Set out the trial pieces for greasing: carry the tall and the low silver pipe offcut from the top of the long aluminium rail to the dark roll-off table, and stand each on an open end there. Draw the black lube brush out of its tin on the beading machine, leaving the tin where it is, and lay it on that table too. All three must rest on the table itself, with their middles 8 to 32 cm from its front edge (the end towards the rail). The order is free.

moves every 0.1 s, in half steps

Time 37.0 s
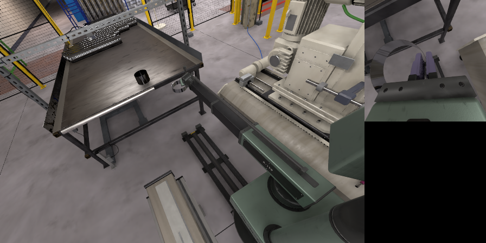C549 R468690522483568571597499524009e488657465

B571501500
B571500500
B569501500
B568501500
B566500500
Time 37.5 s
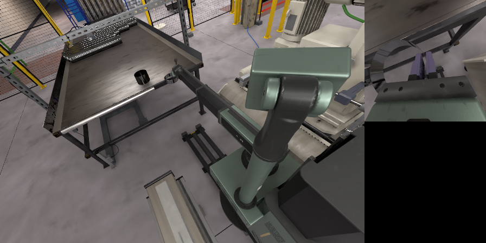C549 R449690557483568571597499524009e470657500

B563500500
B559501501
B555501500
B552500500
B547500500
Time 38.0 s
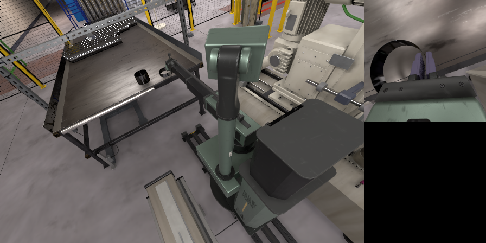C549 R434690585483568571597500524009e454657529

B542500500
B537500500
B531501500
B525501500
B519500500
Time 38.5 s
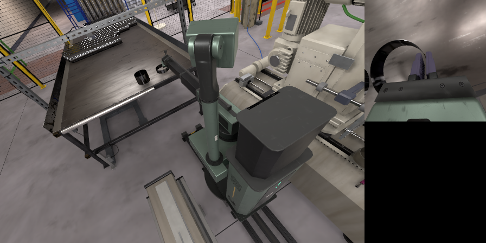C549 R425690602483568571597499524009e445657546

B513499500
B507500500
hold
hold
hold
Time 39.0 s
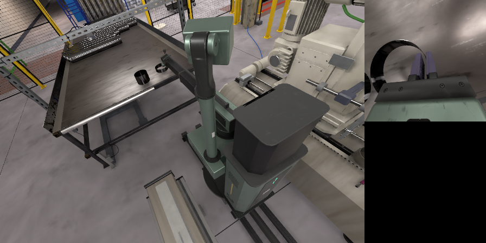C549 R423690606483568571597500524009e443657549

hold
hold
hold
R500510500e500510500
R500526500e500526500
R500538500e500538500
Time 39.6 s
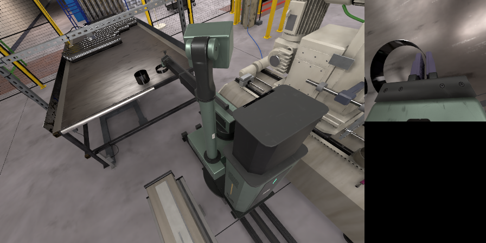C549 R423694606482568571597499524009e443660549

R500538500e500538500
R500528500e500528500
hold
hold
R500498500500500500527
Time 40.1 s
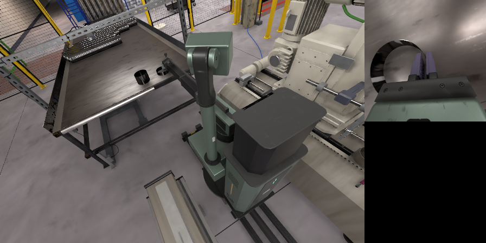C549 R423699606483568571597499524009e443666549

hold
hold
hold
hold
hold
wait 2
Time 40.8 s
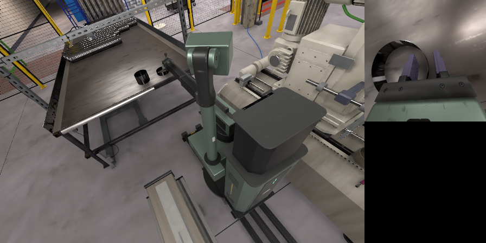C549 R423699606483568571597499524036e443665549

hold
R498494502504500502500
R496488506510500504500
R496476508518500505500
R496464510526500507500
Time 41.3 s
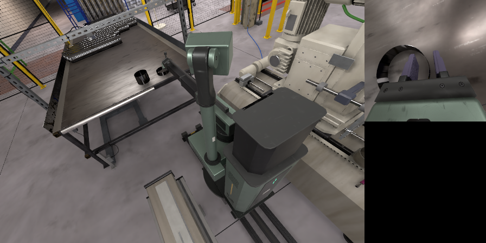C549 R422695607481560578597500524036e444666548

R504456500530500507500
R516452487532502509500
R545464470522506507500
R576484457510512502500
R596494454504518500500
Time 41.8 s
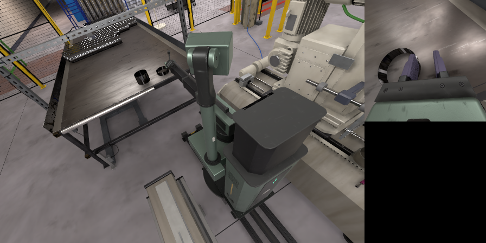C549 R435687600484543589598500518036e452666536

R602498458500522500500
R604500460500522500500
R606500458500522500500
R604500456500522500500
R602500454500522500500
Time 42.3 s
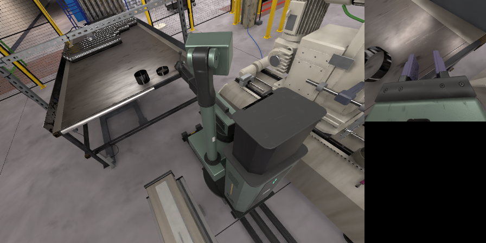C549 R464686588502543590600500498036e471666522

R602502452498522498500
R602502452498522498500
R600500450500522500500
R600500448500522500500
R600500448500524500500
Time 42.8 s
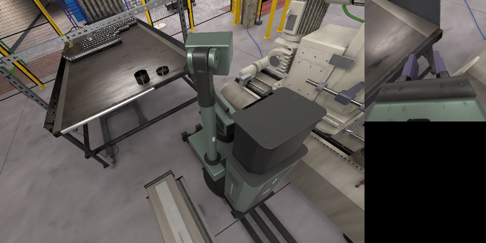C549 R491686574520543588597500478036e488666508

R600500448500524500500
R598500446498524498500
R600502444498524498500
R598500442500524500500
R598500442500524500500
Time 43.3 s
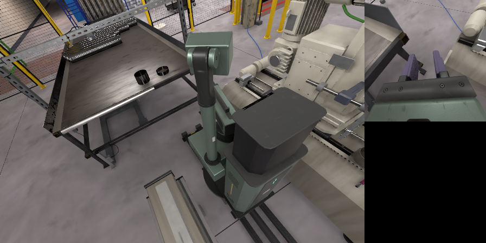C549 R519686558539543582590500457036e504666495

R596500440498524500500
R596500440500526500500
R595500436500526498500
R593502436500526498500
R593500434500528500500
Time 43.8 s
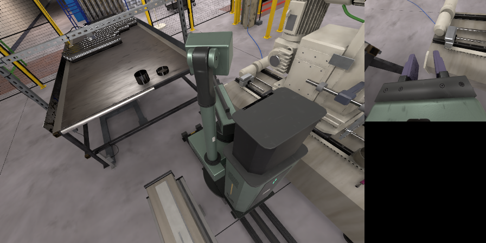C549 R545686541557543570578500437036e519666483

R591500432500528500500
R589500432498526500500
R589500430498528500500
R583500431500528500500
R577500433500526500500
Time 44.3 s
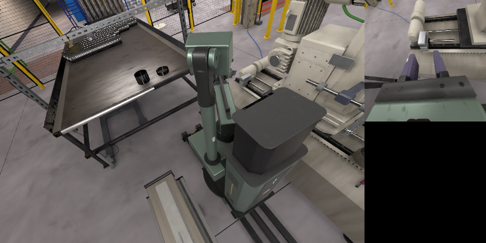C549 R569686522572543555560501420036e532665471

R560500446498520498500
R541500462498516498500
R523500479500510500500
hold
hold
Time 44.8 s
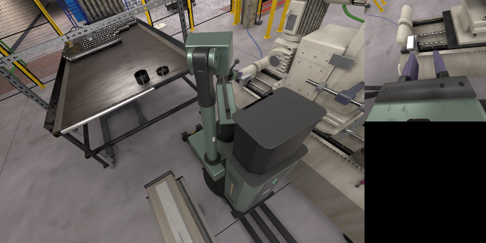C549 R577686514577543547552500415036e537665466

hold
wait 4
B499500500
B496500500
B491500500
B486499500
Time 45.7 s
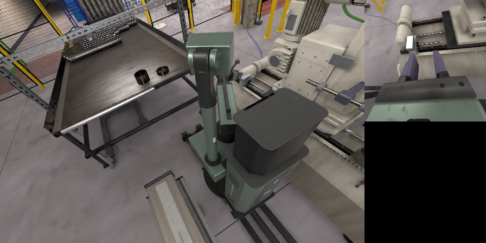C549 R577686513577543547552500415036e538665465

B480499500
B475500500
B470500500
B465500500
B460500501
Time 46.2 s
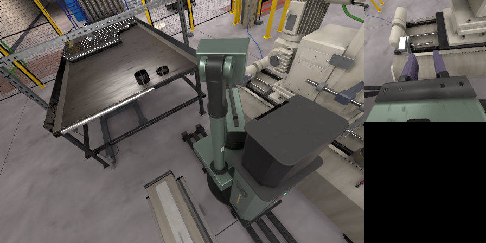C549 R584686500577543547552500415036e545665452

B456500501
B452499500
B448499500
B445500500
B442500501
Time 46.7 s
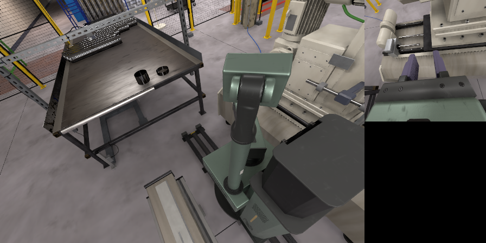C549 R597686475577543547552500415036e558665427

B438500501
B435500500
B433500500
B432499501
B430499501
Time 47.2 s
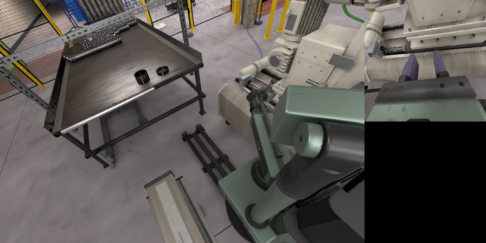C549 R614686443577543547553500415036e574665395

B429500500
B428500500
B428500501
B428500501
B428500500
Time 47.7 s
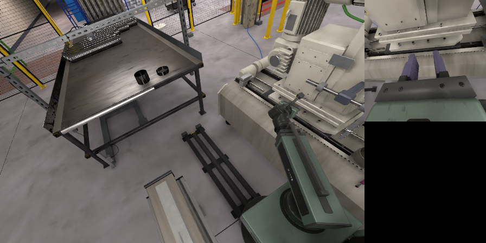C549 R632686408577543548553500415036e593665359

R500500500 B429500500
B431500501
B433500501
B435500500
B437500500
